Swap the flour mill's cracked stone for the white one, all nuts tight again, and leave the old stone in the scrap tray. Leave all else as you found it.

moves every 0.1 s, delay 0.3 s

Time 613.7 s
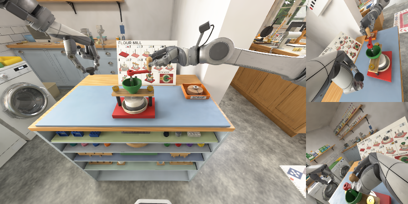C539 R498534356407531479478501598016t515531634i527563636m506564635r488546560e627531303 L439537349501600499428500430015t515473634i517431635m507451568r489454560e365497265

Rt501526491 Lt499483496
Rt501526491 Lt499483496
Rt501526491 Lt499483495
Rt501526491 Lt499483495
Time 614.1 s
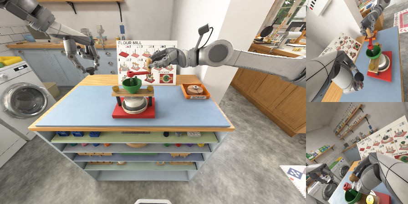C539 R498535356407531479478501598016t515531634i527563636m506564635r488546560e627532303 L439537349501600499428500430015t515473634i517431635m507451568r489454560e365497265

Rt501526491 Lt499483495
Rt502526491 Lt499483496
R501500499t502526491 Lt499483496
R501501499t502526491 Lt499483496
R501501499t502526491 Lt499483496
R500501498t502526491m500491496 Lt499483495
R500502498t502526491 Lt499483495
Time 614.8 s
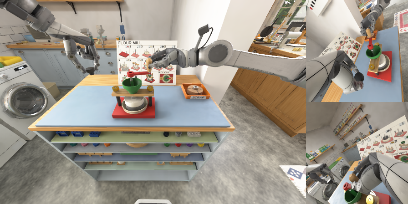C539 R498535356407531479478501598016t515531634i527563636m506564635r488546560e627532303 L439537349501600499428500430015t515473634i517431635m507451568r489454560e365497265

R500503498t502526491 Lt499483495
R501503498t502526491i496486494 Lt499483496
R501502498t502526491 Lt499483496
R501502499t502526491 Lt498483496
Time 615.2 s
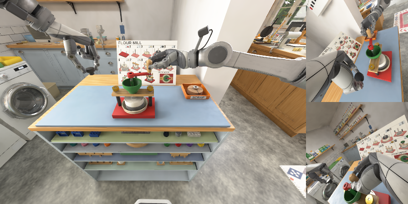C539 R498536356407531479478500598016t515531634i527563636m507564635r488546560e627532303 L439537349501600499428500430015t515472634i517431635m507451568r489454560e365497265

R500502499t502526491 Lt498483495
R500502499t502526491 Lt498483495
R500502499t502526491 Lt498483495
R500503499t502526491 Lt498483496
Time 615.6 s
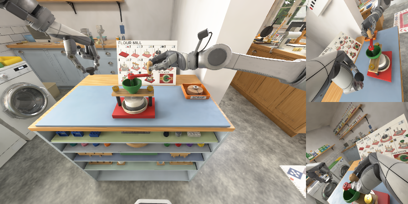C539 R498538356407531479478501598016t515531634i525563636m507564635r488546560e627533303 L439537349501600499428500430015t515473634i517431635m507451568r489454560e365497265

R500503499t502526491 Lt498483496
R501502499t502526491 Lt498483496
R501501499t501526491 Lt498483495
R500501498t501526491 Lt498483495
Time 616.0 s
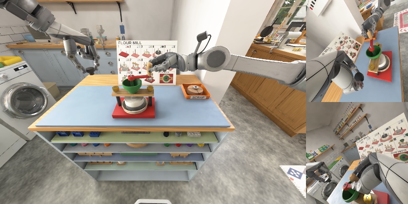C539 R498539356407531479478501598016t515531634i525564636m507564635r488546560e627534304 L439537349501600499428500430015t515473634i517431635m507451568r489454560e365497265

Rt501526491 Lt498483495
R500500499t501526491 Lt498483496
Rt501526491 Lt498483496
Rt501526491 Lt498483496
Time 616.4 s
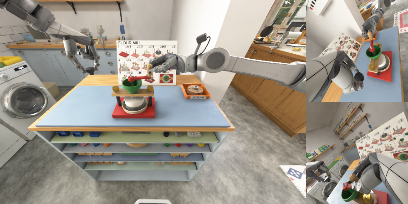C539 R498540356407531479478501598016t515531634i525563636m507564635r488546560e627534304 L439537349501600499428500430015t515473634i517431635m507451568r489454560e365497265

Rt501526491 Lt498483495
Rt501526491 Lt498483495
Rt501526491 Lt498483495
Rt501526491 L502498499501498500500t498483496
Rt501526491 L505497499501496500500t498483496
Rt501525491 L509496499500494500500t498483496
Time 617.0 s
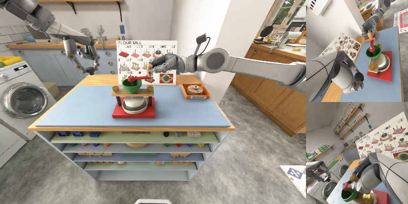C539 R498540356407531479478501598016t515531634i525564636m507564635r488546560e627535304 L439537349501600499428500430015t515473634i517431635m507451568r489454560e365497265

Rt501525491i498486495 L512496499500492500500t498483495
Rt501525491 L515496500500490500500t498483495
Rt501525492 L516495499500489500500t498483495
Rt501525492 L516494499500488500500t498483496
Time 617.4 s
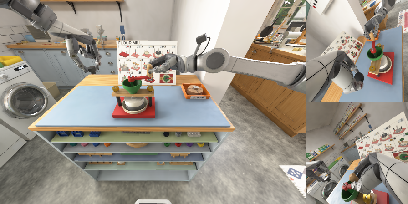C539 R498540356407531479478501598016t515531634i525564636m507564635r488546560e627535304 L442536349501600499434500425015t515473634i517431635m507451568r489454560e366496266

Rt501525492 L516494499501488500500t498483496e513486505
Rt501525492 L516494500501488500500t498483496
Rt501525492 L517494499501488500500t498483495
Rt501526491 L517494499500488500500t498483495
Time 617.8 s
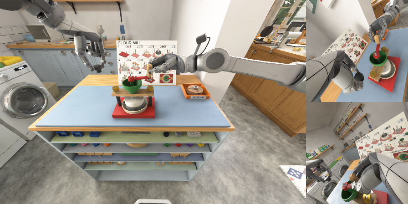C539 R498540356407531479478501598016t515531634i526563636m507564635r488546560e627535304 L449534350501600499448500415015t515473634i517431635m507451568r489454560e370491267

Rt501526491 L516495499500488500500t498483495
Rt501525492 L515494500500488500500t498483496
Rt501525492 L515495500501488500500t498483496
Rt501525492 L516495499500488500500t498483496
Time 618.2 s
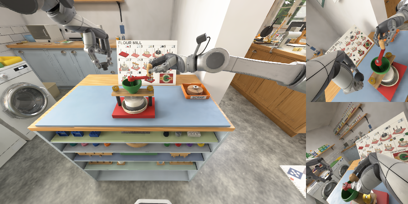C539 R498540356407531479478501598016t515531634i526564636m507564635r488546560e627535304 L455532350501600499463500407015t515473634i517431635m507451568r489454560e375485270

Rt501525491 L516496499500488500500t498483495
Rt501525491 L516496499500488500500t498483495e523483507
Rt501525492 L516498500501488500500t498483495
Rt501525492 L515499500501488500500t498483495
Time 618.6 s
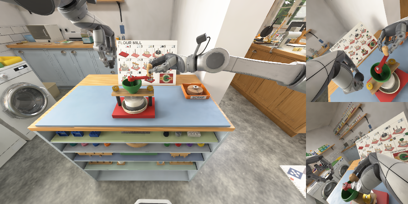C539 R498540356407531479478501598016t515531634i526563636m507564635r488546560e627535304 L462530350501600499480500402015t515473634i517431635m507451568r489454560e382479272

Rt501525492 L515500500500488500500t498483496
Rt501525492 L515501500500488500500t498483496
Rt501525491 L515501499500488501500t498483496
Rt501525491 L515501498500488501500t498483495
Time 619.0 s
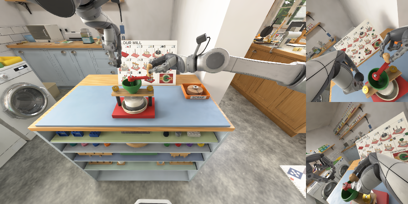C539 R498540356407531479478501598016t515531634i526563636m507564635r488546560e627535304 L468530351501600500498500400015t515472634i517431635m507451568r489454560e391473275

Rt501525492 L514501498500489500500t497483495
Rt501525492 L512504499500490500500t497483495e524490505
Rt501525492 L508507500501491500500t497483495
Rt501525492 L505507499501493500500t497483496
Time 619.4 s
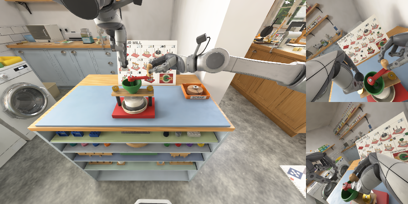C539 R498540356407531479478501598016t515531634i526564636m507564635r488546560e627535304 L474531351501600500515500401015t515473634i517431635m507451568r489454560e401468277

Rt501525491 L502505498t497483496
Rt501525491 L500502498500499500500t497483496
Rt501525491 Lt497483495
Rt501525492 Lt497483495
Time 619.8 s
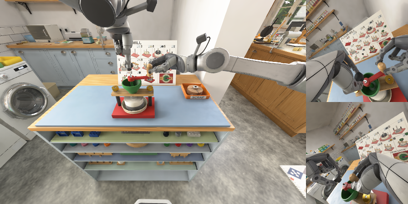C539 R498540356407531479478501598016t515531634i526563636m507564635r488546560e627535304 L477534351500600500524500403015t515473634i517431635m507451568r489454560e407466278

Rt501525492 L500499499t497483495
Rt501525492 Lt497483495
Rt501525492 Lt497483495
Rt501525492 Lt497483495
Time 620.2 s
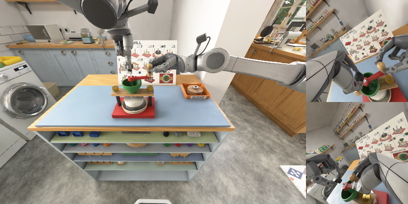C539 R498540356407531479478501598016t515531634i526563636m507564635r488546560e627535304 L477534351500600500524500403015t515473634i517431635m507451568r489454560e407466278

Rt501525491 L500501498t497483496
Rt501525491 L500502498t497483496
Rt501525492 L500503499t497483496
Rt501525492 L500503499t497483495
Rt501525492 L500504499t497483495
Rt501525492 L499504498t497483495
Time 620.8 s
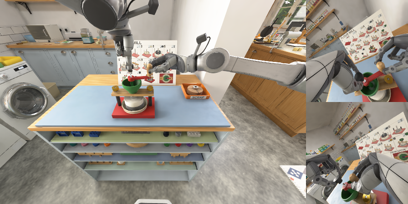C539 R498540356407531479478501598016t515531634i526563636m507564635r488546560e627535304 L477535351500600500524500403015t515473634i517431635m507451568r489454560e407466279

Rt501525491 L499503498t497483495
Rt501525491 L499503499t497483495
Rt501525492 L500503499t497483496
Rt501525492 L500503499t497483496
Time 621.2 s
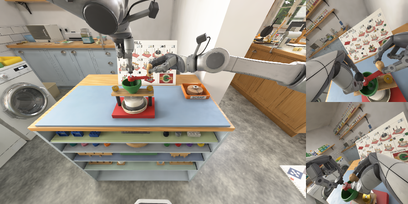C539 R498540356407531479478501598016t515531634i526563636m507564635r488546560e627535304 L477537351500600500524500403015t515473634i517431635m507451568r489454560e407466279

Rt501525492 L499503499t497483496
Rt501525492 L499503499t497483495
Rt501525491 Lt497483495
Rt501525491 L500500499t497483495
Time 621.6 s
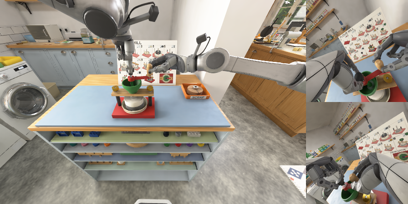C539 R498540356407531479478501598016t515531634i526563636m507564635r488546560e627535304 L477538351500600500524500403015t515473634i517431635m507451568r489454560e407467280

Rt501525491 Lt497483495
Rt501525492 Lt497483495
Rt501525492 Lt497483495
Rt501525492 Lt497483496
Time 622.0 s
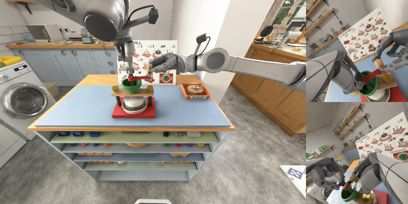C539 R498540356407531479478501598016t515531634i526564636m507564635r488546560e627535304 L477539351500600500524500403015t515473634i517431635m507451568r489454560e407467280

Rt501525492 Lt497483496
Rt501525492 Lt497483496
Rt501525491 L499500499t497483495
Rt501525491 Lt497483495
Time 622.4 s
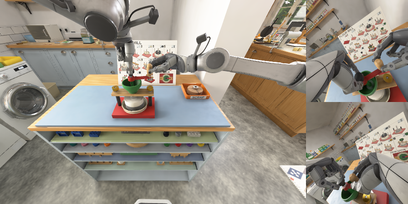C539 R498540356407531479478501598016t515531634i526563636m507564635r488546560e627535304 L477539351500600500524500403015t515473634i517431635m507451568r489454560e407467280

Rt501525492 Lt497483495
Rt501525492 L499499498t497483495
Rt501525492 Lt497483495
Rt501525492 Lt497483495
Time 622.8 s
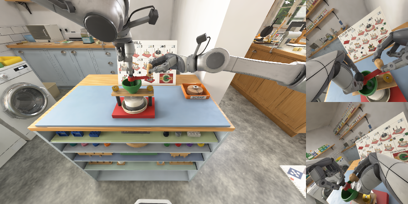C539 R498540356407531479478501598016t515531634i526564636m507564635r488546560e627535304 L477539351500600500524500403015t515473634i517431635m507451568r489454560e407467280

Rt501525491 Lt496483496
Rt501525491 Lt496483496
Rt501525492 L499500499t496483496
Rt501525492 Lt496483495
Rt501525492 Lt496483495
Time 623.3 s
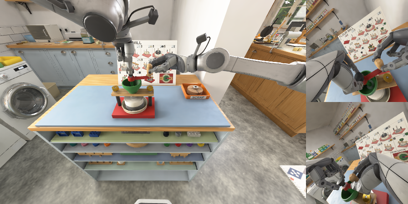C539 R498540356407531479478501598016t515531634i526563636m507564635r488546560e627535304 L477539351500600500524500403015t515473634i517431635m507451568r489454560e407467280

Rt501525492 Lt496483495
Rt501525491 Lt496483495
Rt501525491 Lt496483495
Rt501525492 Lt496483495
Rt501525492 L499500498500504500500t496483495
Rt501525492 L499500498500510500500t496483495
Rt501525492 L499500499500523500500t496483496
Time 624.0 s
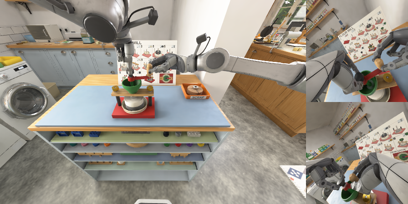C539 R498540356407531479478501598016t515531634i526564636m507564635r488546560e627535304 L477539351500600500524500403015t515473634i517431635m507451568r489454560e407467280

Rt501525491 L500500499499536499500t496483496e465521502
R499499499t501525491 L499500499499544499500t496483496
Rt501525492 L499500498500546499500t496483495
Rt501525492 L499500499500547499500t496483495e470527507
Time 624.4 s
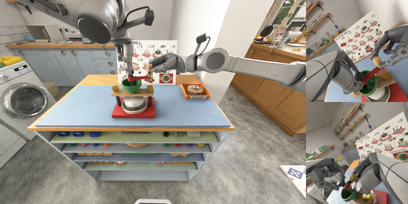C539 R498540356407531479478500598016t515531634i526563636m507564635r488546560e627535304 L477539351500600500502500400015t515473634i517431635m507451568r489454560e398472281

Rt501525492 L499500499500546499500t496483495
Rt501525492 L500500499500546499500t496484495i503517495
Rt501525491 L500500499500547499500t496484495
Rt501525491 L500500499499547499500t496484496
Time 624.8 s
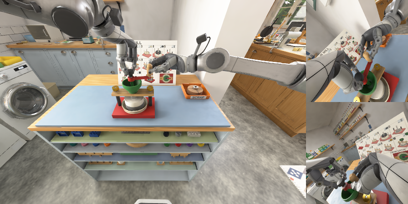C539 R498540356407531479478501598016t515531634i526564636m507564635r488546560e627535304 L477540350500600499441499419015t515472634i517431635m507451568r489454560e386482283

Rt501525491 L499500498499547500500t496484496e505527534
Rt501525492 L500500498499547500500t496484496
Rt501525492 L500500497499547500500t496484496i502517495e520522538
Rt501525492 L500500497498547500500t496484496
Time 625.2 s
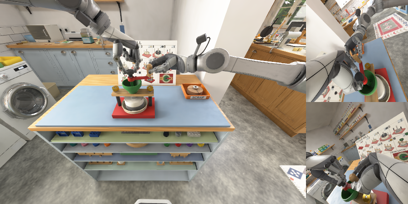C539 R498540356407531479478501598016t515531634i526564636m507564635r488546560e627534304 L477540350500600500404500472015t515472633i518431635m507451568r489454560e384494293

Rt501525492 L500500498498547500500t496484496e532518538
Rt501525492 L500501498499538500500t496484496
Rt501525492 L500500498499526501500t496484496
Rt501525492 L500500498499514501500t496484496
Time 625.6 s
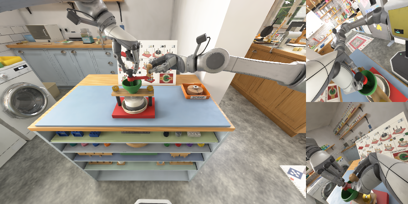C539 R498540356407531479478501598016t515531634i526564636m507564635r488546560e627534303 L477539349500600500407500537015t515472634i518430635m507451568r489454560e392502307

Rt501525492 L500500498499506501500t496484496
Rt501525491 L499500498t496484496
Rt501525491 Lt496484496
Rt501525492 Lt496485496i501515495
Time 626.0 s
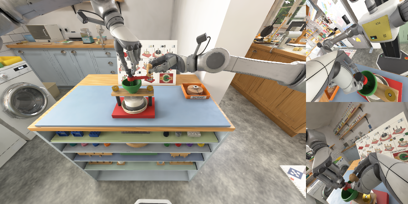C539 R498540356407531479478500598016t515531634i526564636m507564635r488546560e627534303 L477539349500600500424500565015t515472634i518431635m507451568r489454560e397504312

Rt501525492 Lt498493498i500507498
Rt501525492i497485494 Lt500501500i501500500
Rt501525492 Li501499500
Rt501525492
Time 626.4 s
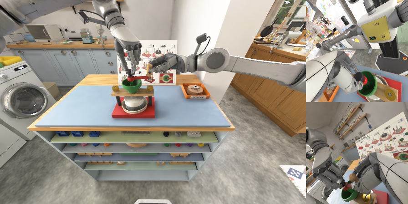C539 R498540356407531479478501598016t515531634i526564636m507564635r488546560e627534303 L477539349500600499424500565016t515473634i517431635m507451568r489454560e397504312

Rt501525491 Lt500501500i500499500
Rt501525491 Lt500502500i500499500
Rt501525492 Lt499506500i500494500m500501502r500501502
Rt501525492 Lt499505500i499493500m500501506r500501505
Rt501525492 Lt500502500i499495500m500502508r500501506
Rt501525492 Lt500499500m500501508r500501506
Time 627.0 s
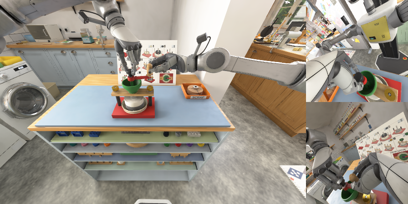C539 R498540356407531479478501598016t515531634i526563636m507564635r488546560e627534303 L477539349499600499424500565020t514475634i518428636m507451568r489454560e397504312

Rt501525492 L500499499500496500500m500500506r500501505
Rt501525492 L500499499500489500500r500501504
Rt501525492 L499499498500477500500m500499502r500501503e484492485
Rt501525492 L499499499501464500500
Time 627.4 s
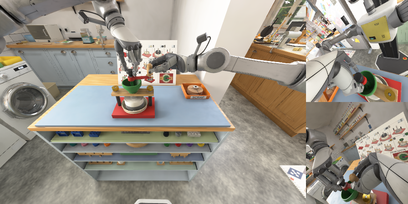C539 R498540356407531479478501598016t515531634i526563636m507564635r488546560e627534303 L477539349500600499424500565025t514478634i517422636m507454577r489456567e397504312

Rt501525492 L499498499501456500500
Rt501525491 L499499498501454499500e476483465
Rt501525492 L500499498501453499500i499500500
Rt501525492 L500499498501453499500
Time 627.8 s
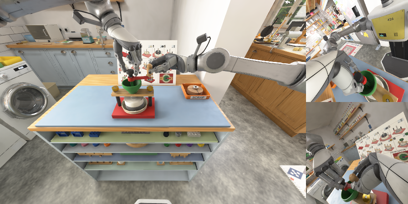C539 R498540355407531479478501598016t515531634i526563636m507564635r488546560e627535303 L477540349499600499405499532025t514478634i517422636m507453580r489457571e389500303

Rt501525492 L500498499501454499500e495474467
Rt501525492 L500499499501454500500
Rt501525492 L500499499501454500500
Rt501525492 L500499498502454500500
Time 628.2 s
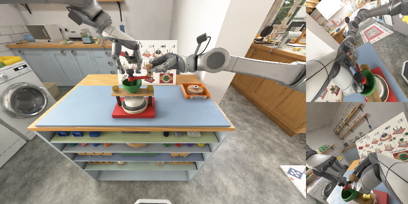C539 R498540356407531479478501598016t515531634i526563636m507564635r488546560e627535303 L477540350500600498406499467025t514478634i516421636m507453580r489457571e383490289

Rt501525492 L500499499502453500500e523471486
Rt501525492 L501499499501453500500
Rt501525492 L501499499501453501500
Rt501525492 L501499500501454501500e545471500
